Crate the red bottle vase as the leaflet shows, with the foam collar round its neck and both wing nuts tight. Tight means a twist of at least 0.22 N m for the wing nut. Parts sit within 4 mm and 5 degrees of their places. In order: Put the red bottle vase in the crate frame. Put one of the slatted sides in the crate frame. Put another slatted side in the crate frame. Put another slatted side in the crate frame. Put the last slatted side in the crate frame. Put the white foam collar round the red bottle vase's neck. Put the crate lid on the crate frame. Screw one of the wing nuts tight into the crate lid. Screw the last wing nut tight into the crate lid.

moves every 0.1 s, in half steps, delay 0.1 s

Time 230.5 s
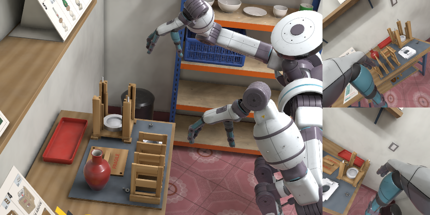C534 R518715691500600500401500516119t521487652i530630654m506630655e577725776 L562732556500600500599500484119t521514652i530370654m506370654e651762512

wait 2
R500502500 L500502500
Re503498503 Le504500501
hold
Re504492504 Le507496501
Re506494506 Le508496503
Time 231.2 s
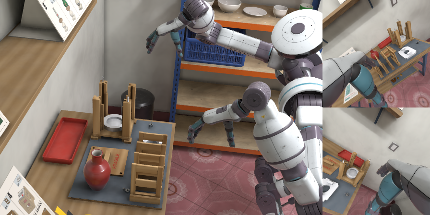C534 R518715691500600500401500516119t521487652i530630654m506630655e578724776 L562732556500600500599500484119t521514652i530370654m506370654e652762512

Re506488506 Le508494503
Re507490507 Le510496504
Re507490507 L500502500e510496504
Re507488507 Le511494506
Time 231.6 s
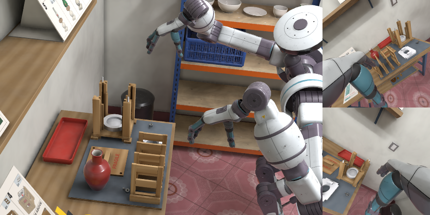C534 R519715691500600500401500516119t521487652i530630654m506630655e579722778 L562732556500600500599500484119t521514652i530370654m506370654e654761513

R499504501e508488509 Le511496506
Re508484509 Le513494507
R500502500e508486509 L500502500e513494507
Re507486507 Le513494507
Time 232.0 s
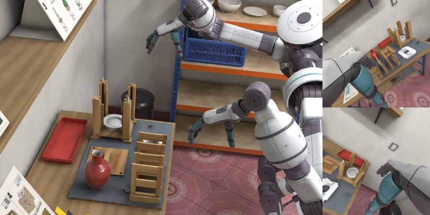C534 R518715691500600500401500516119t521487652i530630654m506630655e581719779 L562732556500600500599500484119t521514652i530370654m506370654e656759514

Re507488507 Le511494509
R500502500e510486507 Le513492510
Re511482509 Le516492510
Re511480509 Le516492510
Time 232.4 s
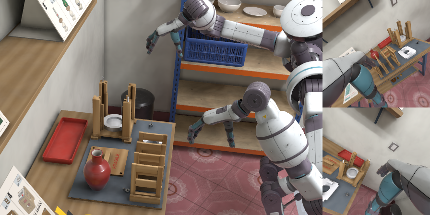C534 R518715691500600500401500516119t521487652i530630654m506630655e582716781 L562732556500600500599500484119t521514652i530370654m506370654e659758515

Re511482509 Le514492511
Re511480509 Le514490511
Re513480507 Le517490511
Re513478507 Le517488511
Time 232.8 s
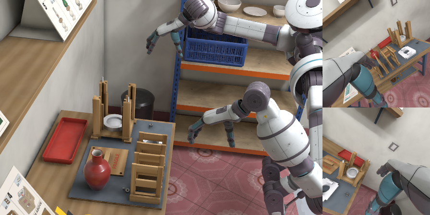C534 R518715691500600500401500516119t521487652i530630654m506630655e585712782 L562732556500600500599500484119t521514652i530370654m506370654e662756518

Re513476507 Le516488513
Re514478506 Le516488513
Re516476507 Le517488514
R500500500e514476506 Le516488513
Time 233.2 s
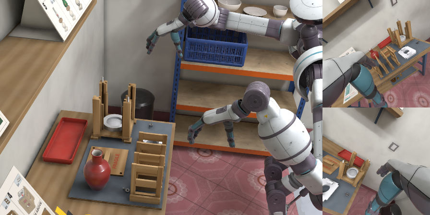C534 R518715691500600500401500516119t521487652i530630654m506630655e588707784 L562732556500600500599500484119t521514652i530370654m506370654e666753520

Re513480504 L500498500e513490510
R500498500e508486503 Le510492507
Re507488501 Le506494506
hold
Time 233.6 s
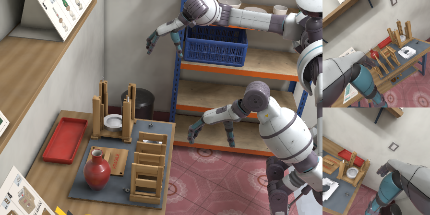C534 R518715691500600500401500516119t521487652i530630654m506630655e590702785 L562732556500600500599500484119t521514652i530370654m506370654e669751523

R500496500e504492501 L500496500e503496503
L500498500e504496501
hold
hold
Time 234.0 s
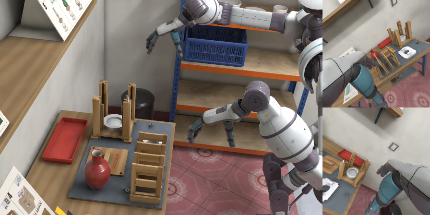C534 R518714691500600500401500516119t521487652i530630654m506630655e591700785 L562732556500600500599500484119t521514652i530370654m506370654e669750523

hold
hold
hold
B505503503
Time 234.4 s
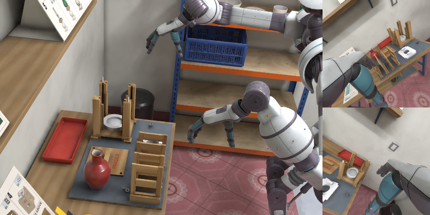C534 R518715691500600500401500516119t521487652i530630654m506630655e591701785 L562732556500600500599500484119t521514652i530370654m506370654e670750523

B517509508
B530516514
R487508493 B541522519
B548526523
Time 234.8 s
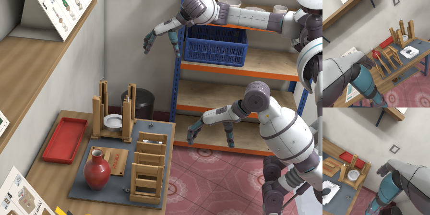C534 R513713686499600500401499513119t521486652i530630654m506630655e582701780 L560731552499600500599501486119t521514652i530370654m506370654e666750520

B551528524
B550527524
B544524521
B534519517
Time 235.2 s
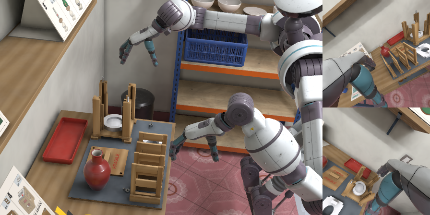C534 R488715662500600500400500506119t521486652i530630654m506630655e552701763 L544732532500600500600500493119t521514652i530370654m506370654e654750509

L506496503 B522512511
B509505504
hold
hold
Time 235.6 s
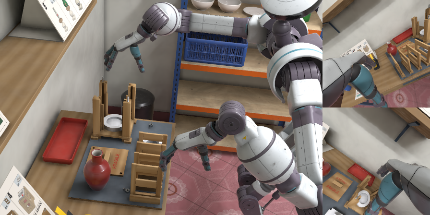C534 R476716650501600501400501503119t521486652i530630654m506630655e538701753 L537733522501600500600499497119t521514652i530370654m506370654e649750503

hold
hold
hold
hold
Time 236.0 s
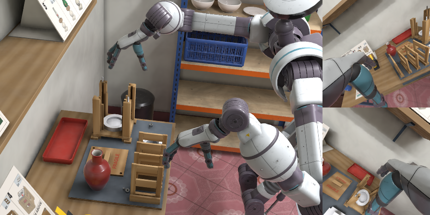C534 R479714652500600500400500503119t521486652i530630654m506630655e539701754 L539732523500600500600500497119t521514652i530370654m506370654e649750504

hold
hold
hold
R508508523500498500500 L479506513t500499500i500501500m500502500
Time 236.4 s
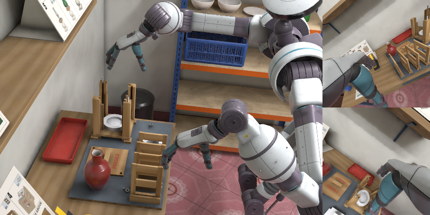C534 R478715651500600500400500503119t521486652i530630654m506630655e538701753 L539732523500600500600500497119t521514652i530370654m506370654e649750504

R518518550500496500500 L455512525t500495501i500505501m500505500
R527524578500494500500 L432514537500502500500t500492501i500508501m500508500
R534528591499492499500e545522591 L418516545t500490501i500509501m500510500
R536532593499492499500e553522596 L411518549t500490500i500510500m500511500
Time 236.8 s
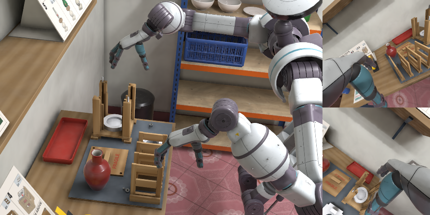C534 R482718660500600500400500500119t521486652i530630654m506630655e543704763 L530734527501600500600499496113t522509653i530376655m506375654e644745501

R538532589500494500500e556522591 L409520548500502503500t500490500i500510500m500511500
R531528576501494499500e553518577 L419516541t500489500i500510500m500511500
R522524565500494497500e549514564 L433512535500502503500t500489500i500510500m500511500e456444484
R520520562500496497500e548510560 L440510531t500489500i500510500m500510500e456460493
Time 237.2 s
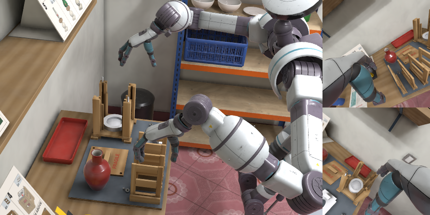C534 R490724679499600500400499495119t521486652i530630654m506630655e555709783 L512738538501600499600499495086t522496653i530389655m506389654e633731496

R524522564499496499500e551512560 L442512532t500495500i500502500m500501500e443504511
R525518565500494500500e556508562 L440512537503502503500t500501500i500499500m500501500e431542529
R528522568500494500500e562506562 L435514539t499500500i500502500m500503500e425550538
R531524579500494500500e575502570 L423514542t500496500i500503500m500502500e415546542
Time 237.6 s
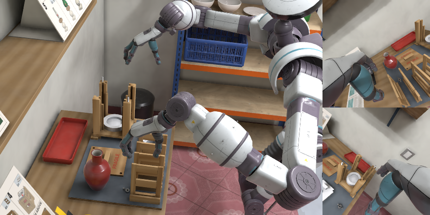C534 R495729693500600500400500491119t521486652i530630654m506630655e566711796 L499741544501600500600499494071t522487653i530395655m506395654e620730498

R534526588500494497500e585500574 L416516546499502501500t501486499i500509499m500504499
R528522576499494499500e578498561 L414518552499504501500t500498500i500501500m500501500
R520516557 L412516553
R510512530500498500500 L412520551i500498500
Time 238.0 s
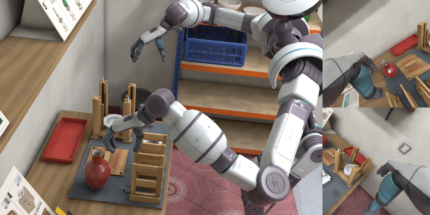C534 R501734709499600500401499486119t521486652i530630654m506630655e583711810 L482744555501600500600499492058t522479653i530402654m506399654e601739508

L414522546499502501500
L415528542
L423536539500502503500
L450542527
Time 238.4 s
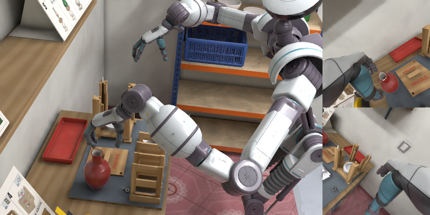C534 R503735713499600500401499485119t521486652i530630654m506630655e587711813 L463749565501600500600499491065t521485653i530400654m506399654e583743521

R501498501 L480542511
L497526500
hold
hold
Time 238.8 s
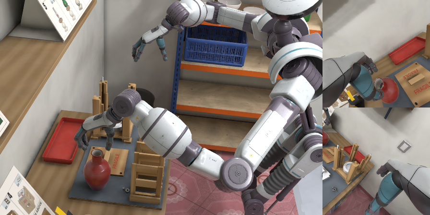C534 R503735713500600500401500485119t521486652i530630654m506630655e587711813 L456756569500600500600500490065t521485653i530400654m506399654e579746526

hold
hold
hold
L501516499
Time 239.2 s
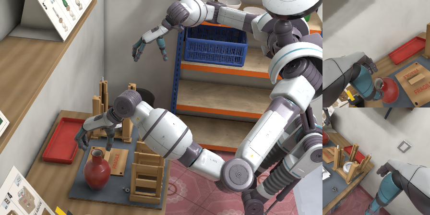C534 R503735713500600500401500485119t521486652i530630654m506630655e587711813 L456757569500600500600500490065t521485653i530400654m506399654e580747526

L501534499
L503546497
L503546497t500498500i500502500m500502500
L503538500t500494500i500505500m500505500
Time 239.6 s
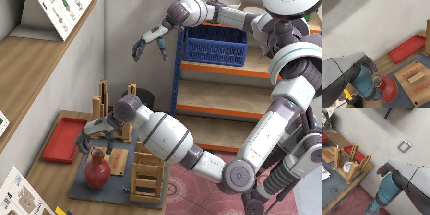C534 R503735713499600500401499485119t521486652i530630654m506630655e587711813 L457762569500600500600500490065t521485653i530400654m506399654e582749526

L501526501m500505500
L501514501t500500499i501500500m500501500
Lt500495500i500503500m500502500
Lt500499500i500501500
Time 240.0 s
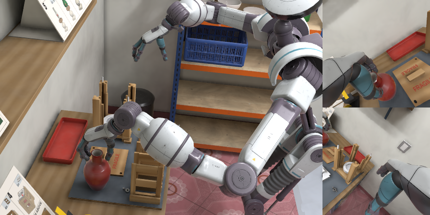C534 R503735713499600500401499485119t521486652i530630654m506630655e587711813 L457769569500600500600500491056t521480653i530404654m506404654e584751526

Lm500501500
Lt500491499i500507499m500504499
Lt500498500i500503500m500503500
Lt500496500i500504500m500505500
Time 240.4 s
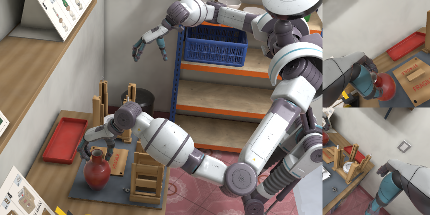C534 R503735713499600500401499485119t521486652i530630654m506630655e587711813 L457769569500600500600500491050t521477653i530407654m506405654e584751526

Lt500498501i500503501m500504501
Li500504500m500505500
Lt500496500i500505500m500505500
Lt500495500i500505500m500505500
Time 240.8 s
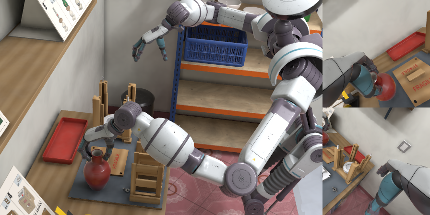C534 R503735713499600500401499485119t521486652i530630654m506630655e587711813 L457769569500600500600500491040t522472654i530412655m506411655e584751526

Lt500495500i500505500m500501500
Lt500496500i500505500m500499500
Lt500493498i500505499m500503499
Lt501485496i500510497m500507498
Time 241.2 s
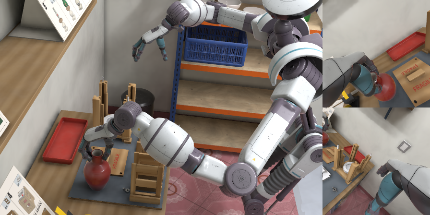C534 R503735713499600500401499485119t521486652i530630654m506630655e587711813 L457769569500600500600500491032t522468653i530416655m506414655e584751526

hold
Lt501485496i499510497
L500500500t501484496i499510497m500506498
hold
L500498500
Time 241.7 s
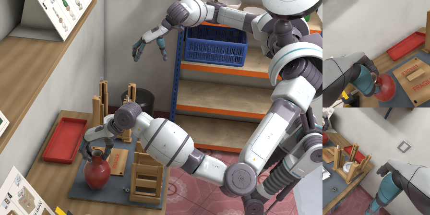C534 R503735713499600500401499485119t521486652i530630654m506630655e587711813 L457769569500600500600500490030t522467653i530418654m505415654e584751526

L500490500
L500480500
L500464500t502482495i500511497m501507498
L500452503t502479494i500513497m501508498
L499438504t502477493i499514496m501509497
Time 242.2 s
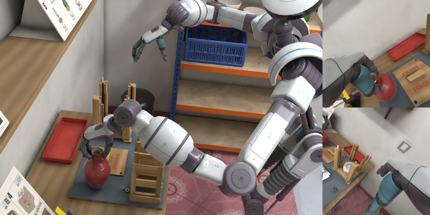C534 R503735713500600500401500485119t521486652i530630654m506630655e587711813 L457765569500600500600500490030t522467653i530418654m505415654e583750526

L496432504499500499500
L496444501t501477493i499513496m501513496
L500466500
L500482500
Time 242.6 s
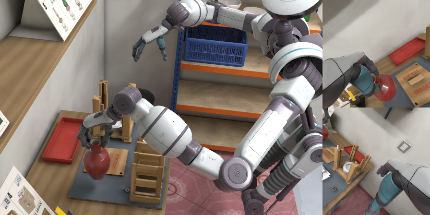C534 R503735713499600500401499485119t521486652i530630654m506630655e587711813 L456753569500600500600500491027t522465653i530421654m506414655e578745527

hold
hold
hold
L504488524
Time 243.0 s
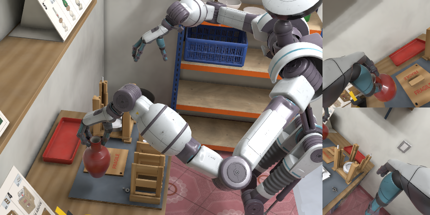C534 R503735713500600500401500485119t521486652i530630654m506630655e587711813 L456751569500600500600499491026t522465653i530421654m506415655e577745527

L508476548499500501500
L510462572
L510454586497500500500
L507450595
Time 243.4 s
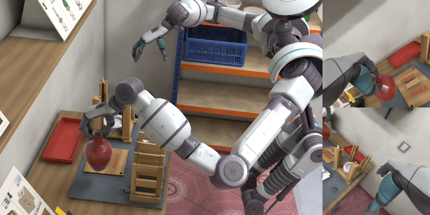C534 R503735713500600500401500485119t521486652i530630654m506630655e587711813 L458747578500600499600500491026t522465653i530421654m506415655e574745530

L505450599497500500500
L505450599497500500500e448482546
L507448595497500500500
L510450595
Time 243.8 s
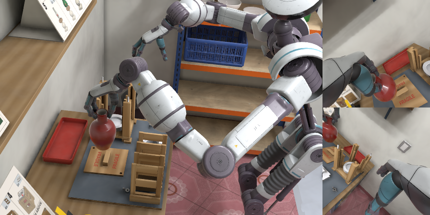C534 R503735713500600500401500485119t521486652i530630654m506630655e587711813 L459737599500600497600500491026t522465653i530422654m506415655e564742539

L511452596497502500500
L511452593
L510452595497500500500t500476493i500511497
L511452596
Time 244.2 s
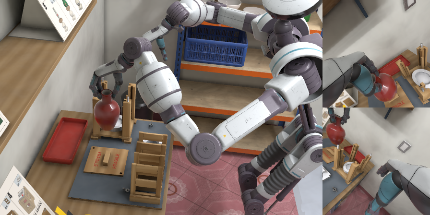C534 R503735713500600500401500485119t521486652i530630654m506630655e587711813 L462727619500600496600500490026t522465653i530422654m506415655e553738552

L511452599497500500500
L510454595497500500500
L507456592497500500500e459458561
L507460592497500500500e462434541
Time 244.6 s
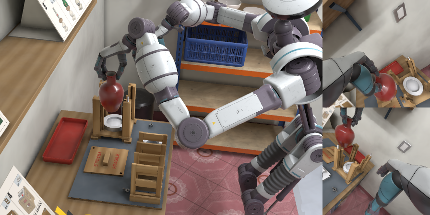C534 R503735713500600500401500485119t521486652i530630654m506630655e587711813 L464717640500600494600500491026t522465653i531422654m506414655e543733567

L505470593e465422527
L507502586e477456528
L505538571500502500500e490502532
L501564541e504532518
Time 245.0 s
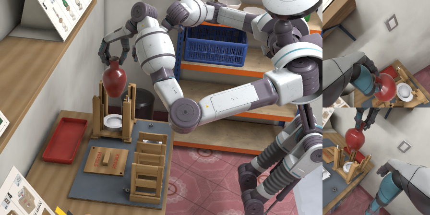C534 R503735713500600500401500485119t521486652i530630654m506630655e587711813 L465713659500600492600499491026t522465653i531422654m506414655e536720575

L499572516500500500500e513542501
L500562500e516536490
L506546497t500477493m500514495
L506524500
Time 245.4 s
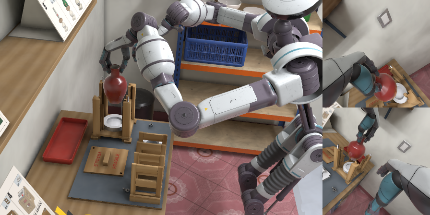C534 R502735713500600500401500485119t521486652i530630654m506630655e587711813 L465727665500600491600499491026t522465653i531422654m506414655e538727577

L501510501
L497500503
L499498501
hold
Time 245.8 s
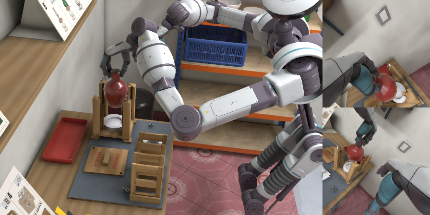C534 R503735713499600500401499485119t521486652i530630654m506630655e587711813 L466731665500600492600499490026t522465653i530422654m505415655e539730576

hold
hold
hold
L501520501500500503500
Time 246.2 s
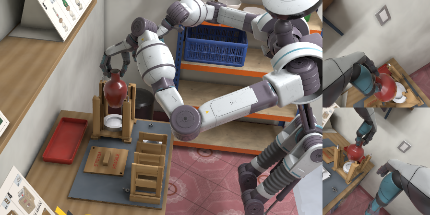C534 R503735713500600500401500485119t521486652i530630654m506630655e587711813 L466731665500600492600499490026t522465653i530422654m505415655e539730576

L501544501
L503564503500500503500
L501570504
L503574503e520536489
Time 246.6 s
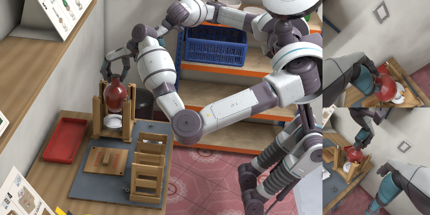C534 R503735713500600500401500485119t521486652i530630654m506630655e587711813 L466739665498600492600501491026t522465653i530422654m505415655e541735575

L500568500e518530487
L501550499e514524492
L503536500e511518494
L501524499e507512496
